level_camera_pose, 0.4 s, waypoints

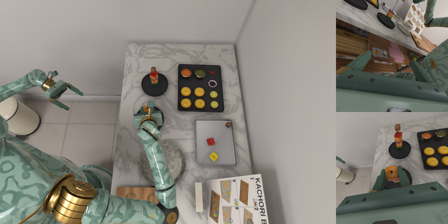R -85 857 386, -12 62 77, 99 0 15, 31. L -474 971 483, 84 33 -43, -30 -39 -87, 110. Base. Camera 1039, 1 92 40, 100 -1 0
R479714347488562577599500515031 L382743371584533457470461413110 B500500500

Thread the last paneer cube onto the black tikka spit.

R478716350488562578599500515027 L381743371
